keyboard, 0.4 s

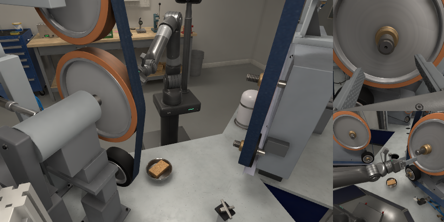R -182 379 779, -43 0 -90, -74 -58 35, 86. Camera 938, 0 55 83, 100 -1 0

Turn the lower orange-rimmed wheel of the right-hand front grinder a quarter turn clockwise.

> a19 r8 s52
